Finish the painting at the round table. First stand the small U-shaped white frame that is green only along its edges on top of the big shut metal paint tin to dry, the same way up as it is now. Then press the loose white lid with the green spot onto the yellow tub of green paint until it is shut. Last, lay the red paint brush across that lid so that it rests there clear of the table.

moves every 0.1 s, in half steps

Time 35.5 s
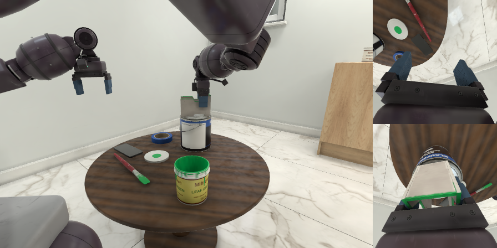C517 R516546471500600500501500400070e538491387 L412526429500600500400500496094e343511388

R500512500
R500512500
R500500500
hold
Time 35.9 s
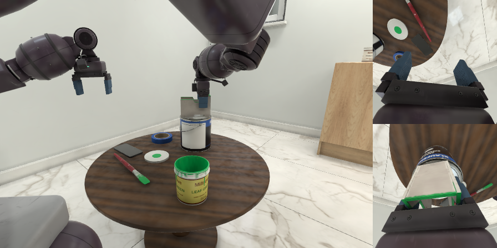C517 R516547471500600500501500400070e538491387 L412526428500600500400500496094e343511387

hold
hold
hold
hold
R500500498500500498524
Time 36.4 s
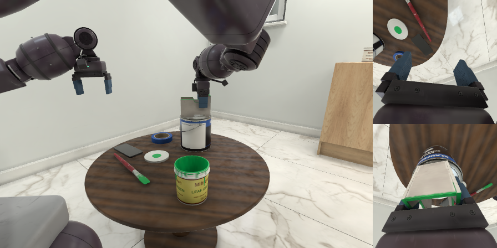C517 R516547471500600500501500400070e538491387 L412525429500600500400500496094e343511388

hold
R500500500
R500500500
hold
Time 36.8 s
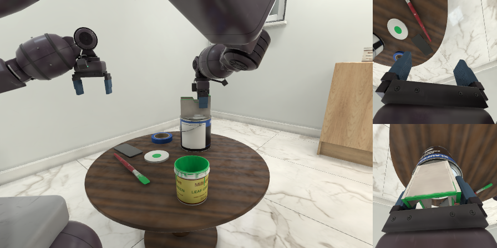C517 R516547471500600500501500400089e538491387 L412526429500600500400500496094e343511388

hold
hold
hold
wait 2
R500486500
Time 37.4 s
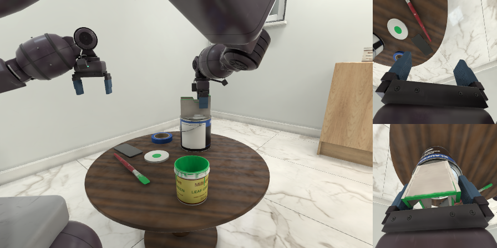C517 R516547471501600500501500400094e538491387 L412525429500600500400500496094e343511388

R500464500
R498436500
R494414500
R474424494500502502500
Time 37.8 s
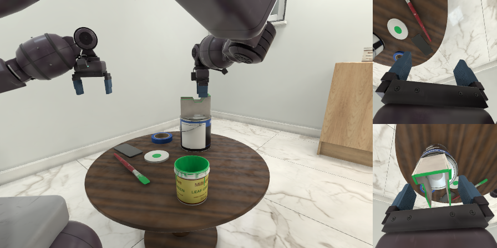C517 R515532471501600500501500400094e541487388 L412525429500600500400500496094e343511388

R440462480500506502500
R412500469498508500500
R398510465498508500500
R394506465500508500500
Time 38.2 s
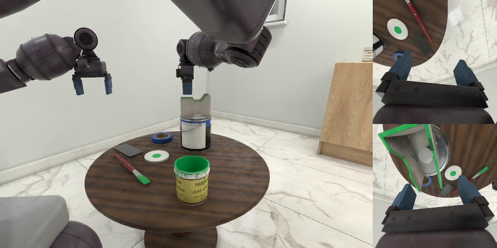C517 R497530464500600500495500400094e539489388 L412526429500600500400500496094e343512388

R394502463500508500500
R396504465500508500500
R396508465498508500500
R400522467498508500500
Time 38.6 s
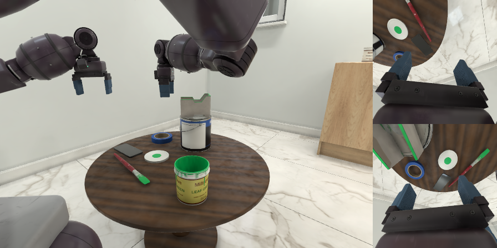C517 R475532457501600500489500401094e531496390 L412525429500600500400500496094e343511388

R404538469500510500500
R416560471500510500500
R432578476500510502500
R448592482500508502500
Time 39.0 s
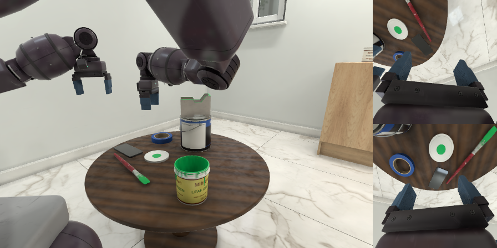C517 R459546451500600500481500402094e520504390 L412526429500600500400500496094e343511388

R460600486500508500500
R466602488500508500500
R468604488500508500500
R470604488502508500500
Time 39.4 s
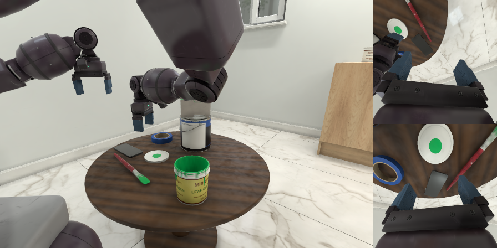C517 R451568449500600499476499403094e511512387 L412525429500600500400500496094e343511388

R472604490502508500500
R478600492500506500500
R486592496500504500500
R492576498502502500500
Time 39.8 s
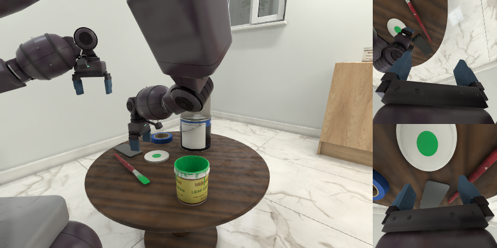C517 R447588447501600499472499404094e501518384 L412525429500600500400500496094e343511388

R498554498
R500530500
R500512500
hold
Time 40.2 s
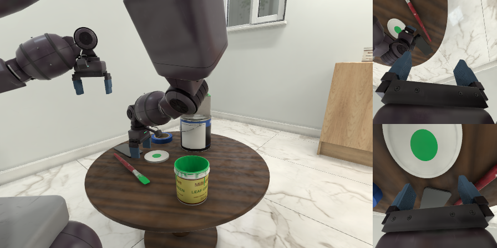C517 R447594447500600500472500404094e498520383 L412525429500600500400500496094e343511388

hold
R502502500
R502506500
R502510502
R502512502
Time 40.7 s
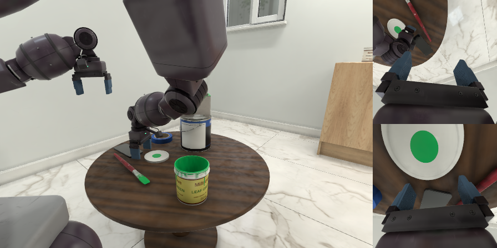C517 R447595447501600500471500404094e497520383 L412526429500600500400500496094e343511387

R504512502
R502510500
R500510500
R500512500
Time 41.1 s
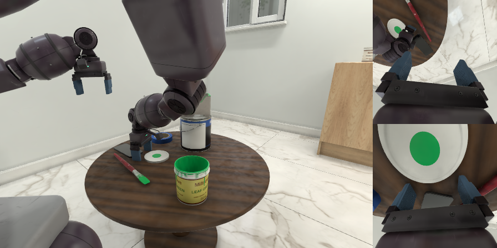C517 R447598447501600500471500404094e496520383 L412525429500600500400500496094e343511388

R500512500
R500500500
hold
hold
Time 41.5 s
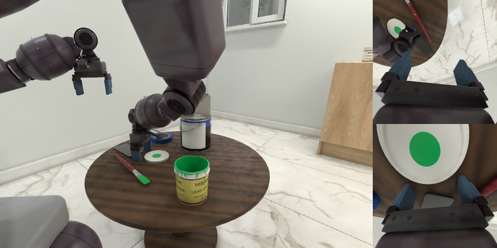C517 R447598447500600500472500404094e496520383 L412526429500600500400500496094e343512387

hold
hold
hold
R512496496
R524492490
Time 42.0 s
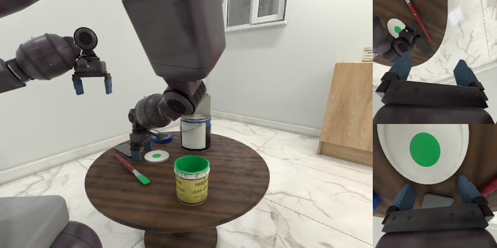C517 R448598447501600500472500404094e497520383 L412526429500600500400500496094e343511388

R538492486500504500500
R544496482500506502500
R558502472500508502500
R570502464500510500500
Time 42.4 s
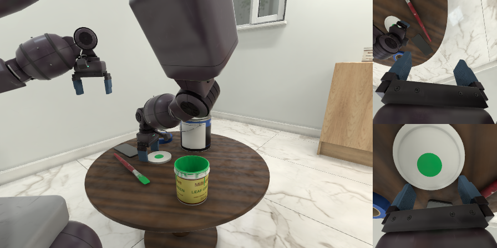C517 R458596443500600500468500405094e507521378 L412525429500600500400500496094e343511387

R578504462500512500500
R580504465500512500500
R582504465500512500500
R580504465500512500500
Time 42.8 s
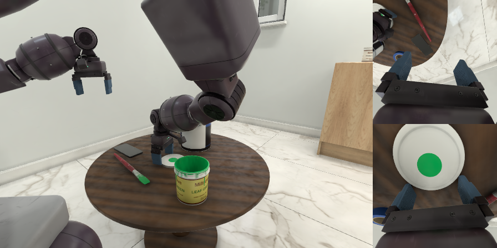C517 R472596437500600501461501408094e521521369 L412526429500600500400500496094e343511387

R580504465498512500500
R580504465500512500500
R580504461500512500500
R580504459500512500500
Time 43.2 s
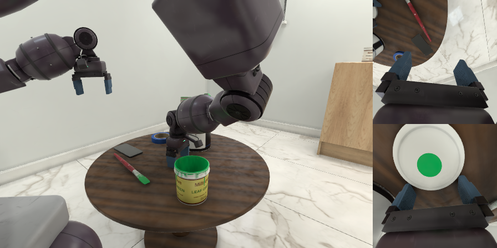C517 R491596428500600500452500412094e533518360 L412526428500600500400500496094e343511387

R578504458500512500500
R576504456500512500500
R574504454500512500500
R572504450500512500500
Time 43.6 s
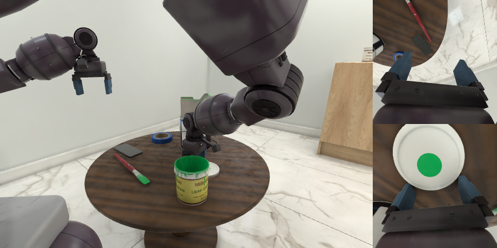C517 R507596419500600500444501417094e544514350 L412526429500600500400500496094e343511387

R572504448500512500500
R568504446500512500500
R566504444500512500500
R564504438498512500500
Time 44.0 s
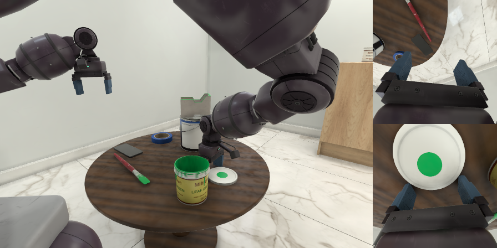C517 R522596408500600500437500422094e552508339 L412525429500600500400500496094e343511387

R560504436500512500500
R556504432500514500500
R552504430500512502500
R550504434500512502500
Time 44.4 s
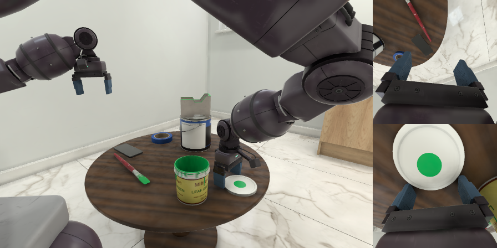C517 R534596394500600500431501428094e559501327 L412525429500600500400500496094e343511388

R538504446500510500500
R526500462498506500500
R512480482
R502454496500500500500
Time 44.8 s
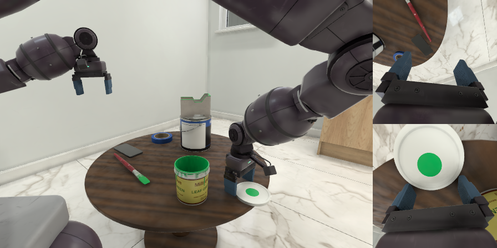C517 R540596386500600500427500431094e563496321 L412526429500600500400500496094e343512388

R498432504506498500500
R500428500512494498491 L502500498500502500497
R508444494520488496500 L516504490502514498500e494490508
R514468488526484496483 L530508480504528494494e490480516
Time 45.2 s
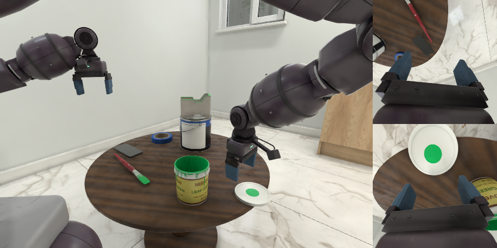C517 R540581386502600508431507428094e568485317 L413526428501600501400501500094e343511388

R516488484530482496500 L538508474504534494504e488474520
R516494482532480494483 L540508472504536494490e492474522
R516498480532480494500 L540508472504536494500e496472524
R516498480532480494493 L540510472504538492500e498474522
